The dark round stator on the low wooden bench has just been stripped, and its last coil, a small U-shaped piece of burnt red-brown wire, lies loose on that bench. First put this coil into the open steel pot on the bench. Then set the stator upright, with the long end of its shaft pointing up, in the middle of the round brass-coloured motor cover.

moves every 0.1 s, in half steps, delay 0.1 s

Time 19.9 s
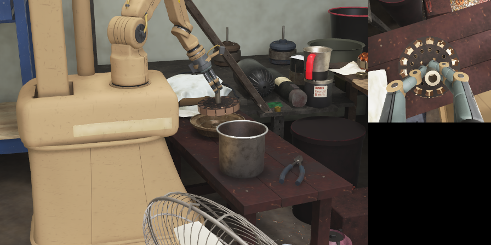C519 R529634733550587501509496401005t500490621i510505622m490512623e486540706

hold
R499494496i500482490m500471483
hold
hold
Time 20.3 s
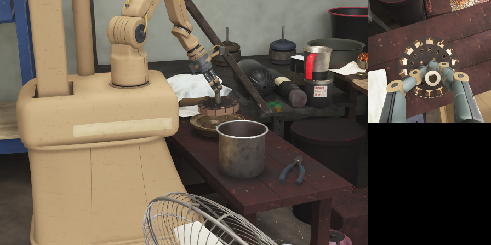C519 R529634733550587502510496401005t500490621i510505622m490512623e486540706

hold
R499498498499500503500
R499502498500498504500
R499506498500496504500
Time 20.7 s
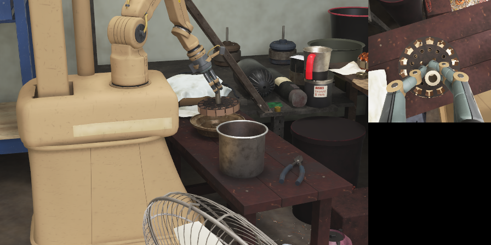C519 R529634733549587501510496401005t500490621i510505622m490512623e487540706

R499510498498494505500
R499510498498494507500
R499508498498496507500
R499510496500498504500
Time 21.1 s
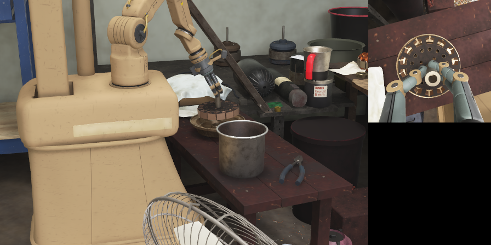C519 R529638733545589502513495401005t500490621i510505622m490512623e489542707

R497512497501498502500
R497510499
R497510499
R499510498500500500500
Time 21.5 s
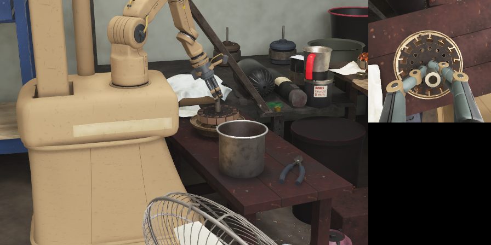C519 R529642733543590502515495401004t500490621i510505622m490512623e490545708

R499508496
R497502497
Ri500484490m500471482
hold
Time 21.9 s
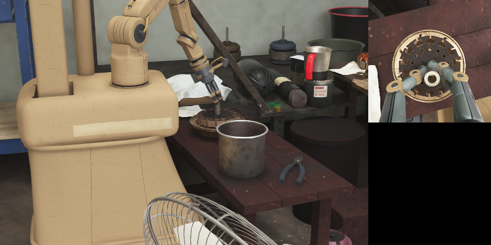C519 R529644733543590502515495401004t500490621i510504622m490512623e491546709

hold
R499506498t500514493i500492496m500484493
Rt500501500i500500501m500500501
Rt500499500i500501500m500501500
Rt500498500i500501500m500501500
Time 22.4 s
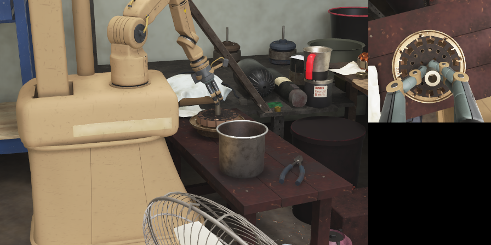C519 R529644733543590502515495401006t500489621i510506622m490513623e491547709

Rt500498500i500501499m500501500
Rt500497500i500502499m500501500
Rt500491500i500513499m500508499
Rt500488501i500520500m500513499
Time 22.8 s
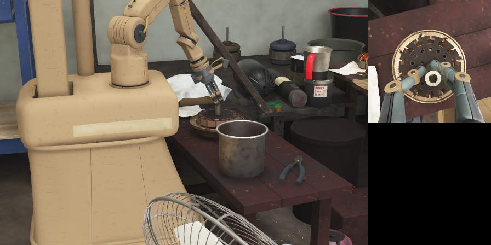C519 R529645733543590502515495401011t500486622i510508622m490515624e491547709

Ri500520499m500511499
Ri500511500m500505500
Ri500502501
Ri500497501m500499500
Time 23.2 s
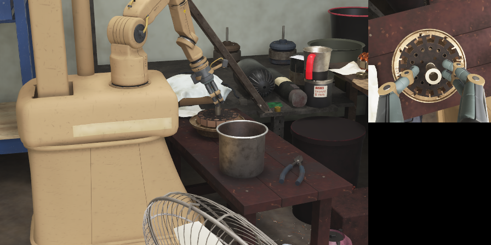C519 R529645733543590502515495401037t500475622i510527622m490526623e491547709

R495494498501502497500t500493500i500503501m500505500
R486484497502502495500t500488499i500510500m500511500
R473472498505504490500t500486500i500513500m500513500
R460462496504508483500m500510500
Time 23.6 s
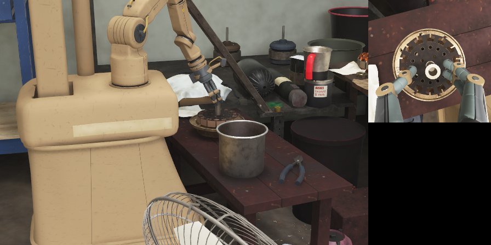C519 R527643733545589503514496401046t500470622i510529623m490530623e489546709

R453458495505508481500i500506500
R455458494506508483500
R462464496505508485500
R473474498504506488500
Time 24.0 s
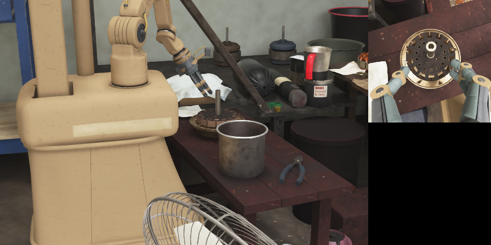C519 R518634732557582504508499400065t500460623i510539623m490539623e479539709

R486486497
R497496497499502498500
hold
hold
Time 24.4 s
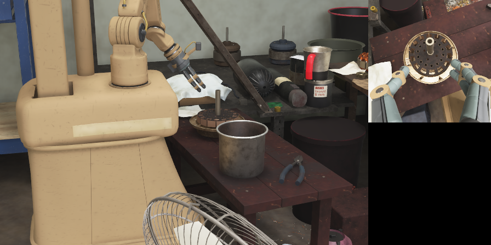C519 R514630732562579503505500400065t500460623i510539623m490539623e474537709

hold
hold
hold
hold
